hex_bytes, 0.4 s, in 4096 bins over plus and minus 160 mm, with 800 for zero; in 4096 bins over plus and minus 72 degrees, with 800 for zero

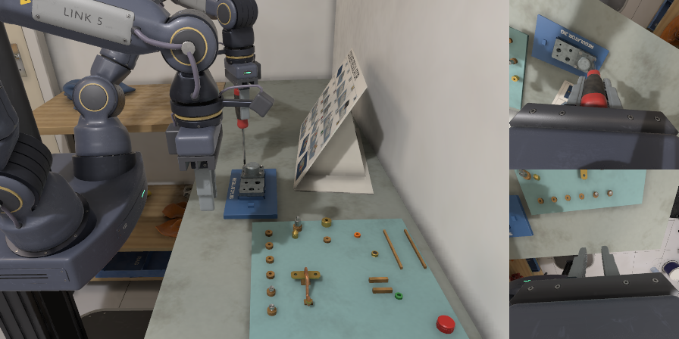R -81 303 487, 0 100 0, -1 0 -100, 24. L -41 312 881, 0 100 0, -32 0 95, 29. Base. Camera 1350, -2 47 88, 100 4 0

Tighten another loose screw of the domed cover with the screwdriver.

800800800800800800C7C80B80E802805802290FCB800800800
